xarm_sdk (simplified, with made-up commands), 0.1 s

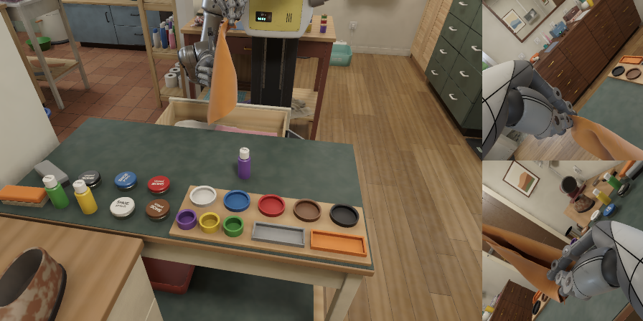R 604 -127 975, 57 82 -1, 82 -57 -10, 0, tips 20 58 129, 30 56 136, 6 44 131, -11 51 132. L 638 -93 1152, 7 25 -97, -42 -87 -26, 0, tips 19 -51 133, 28 -57 137, 6 -46 132, -11 -51 131. Base. Camera 1506 62 1376, -77 -11 -63, -15 99 0
right.set_servo_cartesian([603.6, -127.1, 975.1, -95.0, -84.1, -29.9])
right.set_gripper_position(0)
right.move_thumb(20.2, 58.1, 129.4)
right.move_index(29.9, 56.4, 135.8)
right.move_middle(5.7, 44.2, 131.3)
right.move_ring(-10.9, 51.4, 131.6)
left.set_servo_cartesian([638.2, -93.3, 1151.5, -165.1, 2.3, -24.9])
left.set_gripper_position(0)
left.move_thumb(18.7, -51.0, 133.4)
left.move_index(27.5, -56.7, 136.5)
left.move_middle(5.7, -45.7, 132.4)
left.move_ring(-11.1, -51.4, 131.5)
base.move(0.0, 0.0, 0.0)

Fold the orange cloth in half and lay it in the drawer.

right.set_servo_cartesian([602.0, -135.3, 983.1, -125.9, -84.2, 3.3])
right.set_gripper_position(3)
right.move_thumb(21.2, 72.9, 120.3)
right.move_index(21.3, 39.0, 127.9)
right.move_middle(5.7, 42.2, 130.3)
left.set_servo_cartesian([634.7, -86.2, 1148.5, -166.1, 0.4, -28.4])
left.move_thumb(21.4, -78.3, 119.0)
left.move_index(20.1, -36.0, 127.2)
left.move_middle(5.5, -42.4, 130.3)
left.move_ring(-11.1, -52.3, 131.5)
base.move(0.1, 0.1, 0.0)
